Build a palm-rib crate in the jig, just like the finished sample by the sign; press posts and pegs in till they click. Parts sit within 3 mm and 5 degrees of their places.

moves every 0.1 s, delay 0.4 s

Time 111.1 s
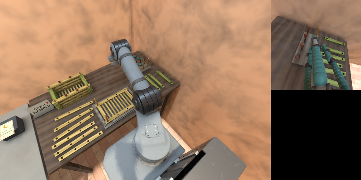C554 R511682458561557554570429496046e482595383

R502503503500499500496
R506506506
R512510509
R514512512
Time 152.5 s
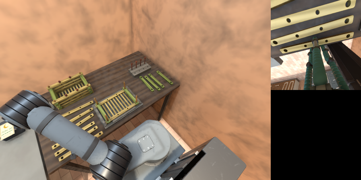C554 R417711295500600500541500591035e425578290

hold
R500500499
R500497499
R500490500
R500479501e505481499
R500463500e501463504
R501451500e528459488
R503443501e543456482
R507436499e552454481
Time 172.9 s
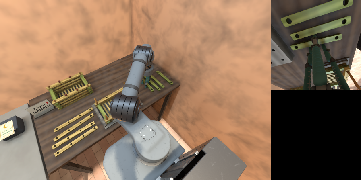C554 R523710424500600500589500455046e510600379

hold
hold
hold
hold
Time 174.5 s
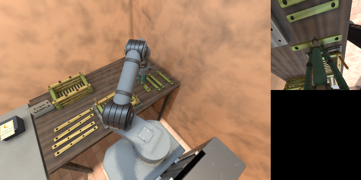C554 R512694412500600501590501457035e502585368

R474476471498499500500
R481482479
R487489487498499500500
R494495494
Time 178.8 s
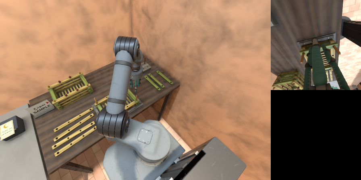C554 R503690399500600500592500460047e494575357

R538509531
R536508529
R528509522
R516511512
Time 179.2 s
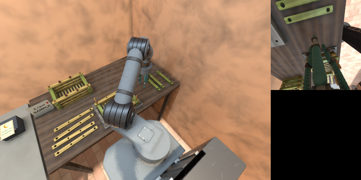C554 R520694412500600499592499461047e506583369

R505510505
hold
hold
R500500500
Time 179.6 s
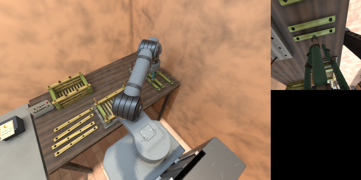C554 R535698424500600499592499461047e517592378

hold
hold
hold
R500505500
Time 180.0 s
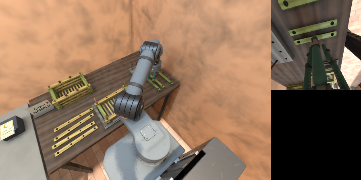C554 R537700425500600500592500461047e519595379

R501511500500501501500
R501515500
R502515501
R500513501
R500512500e499513499
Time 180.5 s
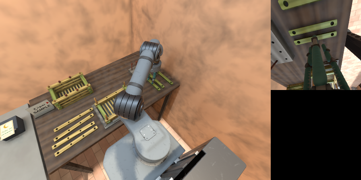C554 R537701425500600500592500461047e518595379

R500511500e499511499
R500509499
R500505500
hold
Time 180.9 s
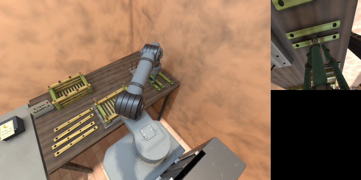C554 R537707425499600500592501460047e520600380

hold
hold
R500500500500500500460
R500500500500500500460
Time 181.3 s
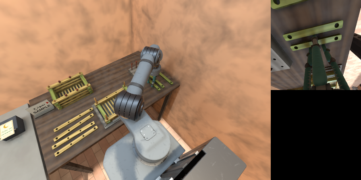C554 R537711425499600500592501460047e520603380

R500500500500500500460
R500500500500500500460
R500500500500500500490
R500500500500500500490
R500500500500500500490
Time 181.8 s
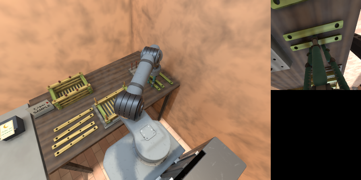C554 R537711425499600500592501460042e520603380

hold
R500496500
R500488500
R500475500
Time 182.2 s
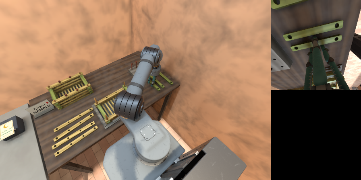C554 R537711425499600500592501460036e520603380

R500461500
R496453497
R489451491
R478460483
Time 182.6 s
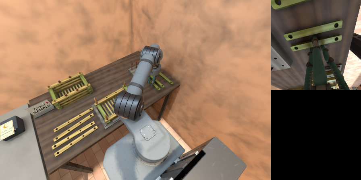C554 R537709425499600500592501460035e519601379

R467473475
R459485469
R457491467
R457493466
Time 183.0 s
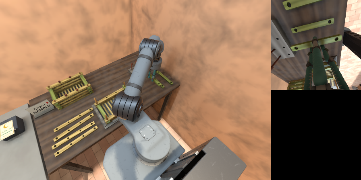C554 R535690424499600501592501460035e516587375

R457494466
R457494467e470486472
R457493467
R457493467
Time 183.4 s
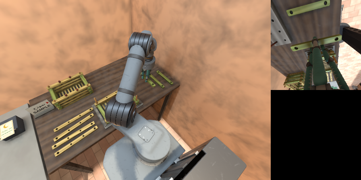C554 R520682412500600501592501460035e505575364

R457493467
R457494467
R457493467
R457493467
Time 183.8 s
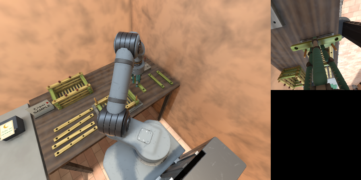C554 R501679398499600501592501460035e492568352

R457493467
R458494467
R457493467
R457493467
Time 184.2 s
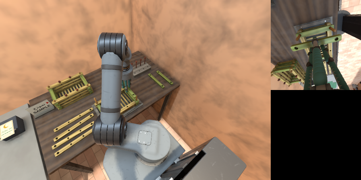C554 R483676384500600501592501460035e481562340

R457493467
R459496468
R460500470e481502475
R469507477e484506485
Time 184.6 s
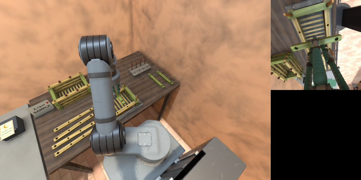C554 R464673369499600501592501460035e471558328

R483513487
R495513496
R500507500
R501501501500500500500
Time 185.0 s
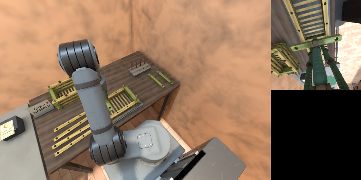C554 R447672356500600500592501460035e462556316

hold
hold
R500500500
hold
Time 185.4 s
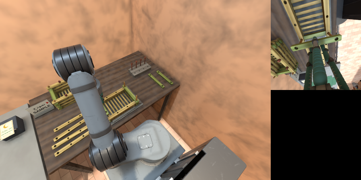C554 R442676352499600500592501460035e459558315

hold
R495503496
R492506493
R493508495
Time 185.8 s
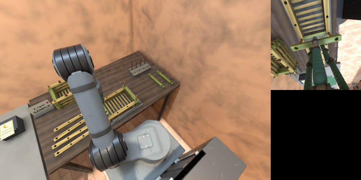C554 R442676352500600500592500460035e459558316

R497508498
R500511500
R501515501
R500522500
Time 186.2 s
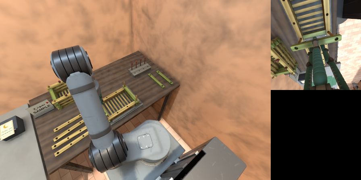C554 R440678351500600500592500460035e457559315

R500528500
R500530500
R500527500
R500519500
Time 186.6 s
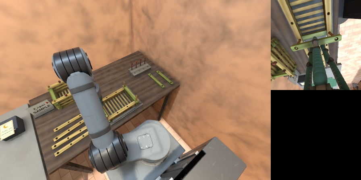C554 R440683351500600500592500460035e456562318

R500511500
R500504500
R500501500
hold
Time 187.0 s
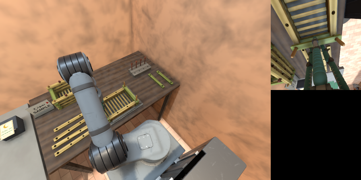C554 R440696350500600500592500460035e453570323

hold
R500501500500499500515
R500501500500499500512
hold
hold
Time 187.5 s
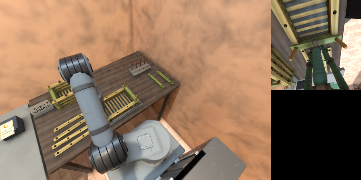C554 R440697351500600500592500460035e452572324

hold
hold
R500496500
R500489500
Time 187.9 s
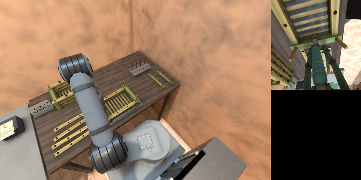C554 R440698350500600500592500461047e452572324

R497482500500498500500
R492478498500495500500
R488483497500490500500
R485493496500485500500
R482500496500482500500
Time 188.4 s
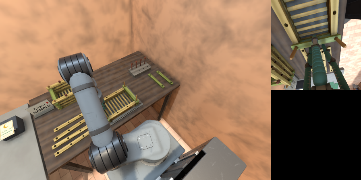C554 R440695350500600500592500461047e453570323

R481503496499482500500
R481504496499482500500
R481505495500482500500
R481504496500481500500
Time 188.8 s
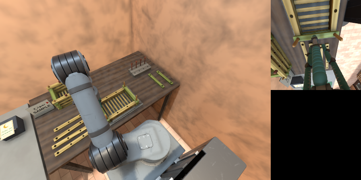C554 R435689349500600501597501474047e451566319

R481504495500481501500e491507494
R481504496500482501500e490509496
R481504495500482500500
R480504496500482500500
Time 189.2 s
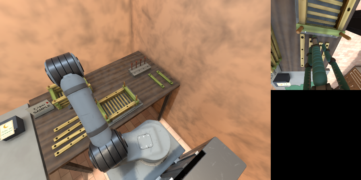C554 R427690347500600500600500501047e446568319

R480504496500482501500
R481504496500482501500
R481504495500482500500
R480504495500482500500
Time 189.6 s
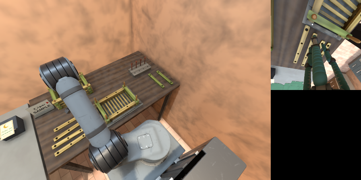C554 R419692346500600500596500529047e441571317

R480504496500482501500
R481504496500482501500
R481504495500482500500
R481504495500482500500
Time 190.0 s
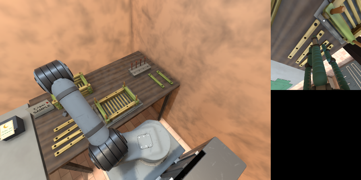C554 R410694344500600500584500554047e436574316

R481504496500482501500
R482504496500482501500
R484505496500483500500
R487507497500487500500
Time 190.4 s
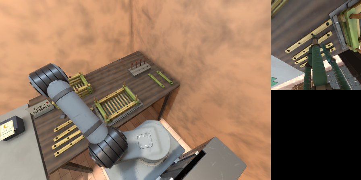C554 R402695342500600500567500574047e431577315

R491510499500493501500
R496509499
R499504500
hold
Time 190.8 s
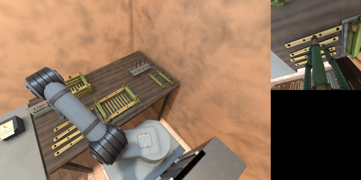C554 R394697340500600500544500590047e426580315

R500500500500500500500
hold
hold
hold
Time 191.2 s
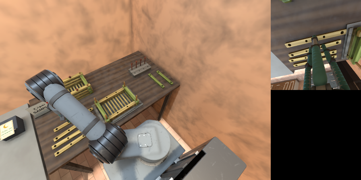C554 R392700339500600500539500592047e424583315

R500505500
R500511499
R499514499
R499514499
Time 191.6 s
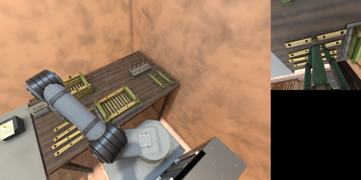C554 R392700339500600500539500592047e424583315

R500513500
R500512500
R500510500
R500509500
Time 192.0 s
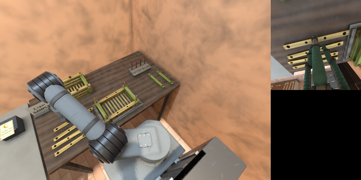C554 R392705339500600500539500592047e423586316

hold
hold
hold
hold
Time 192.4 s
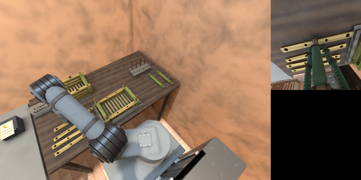C554 R392710339500600500539500592047e422590317

R500500500500500500460
R500500500500500500460
R500500500500500500460
R500500500500500500460
hold
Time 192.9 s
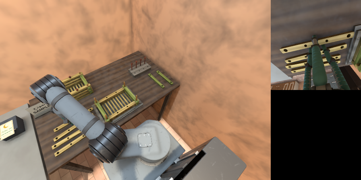C554 R392711339500600500539500592047e422591317

hold
hold
hold
R500496500
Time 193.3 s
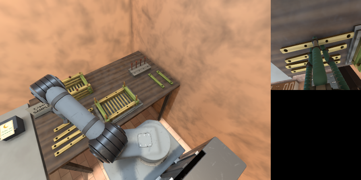C554 R392711339500600500539500592036e422591317

R500489500
R500476500
R500461500
R500451500
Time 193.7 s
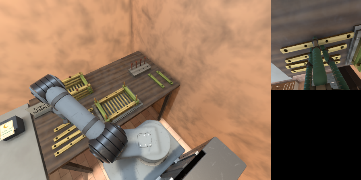C554 R392711339500600500539500592035e422591317

R501448500e514469488
R506450504e517470491
R514453511
R525466520
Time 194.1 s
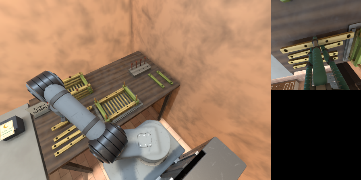C554 R392701339499600500539500592035e424583315

R535483529
R541495533
R542500534
R543501533
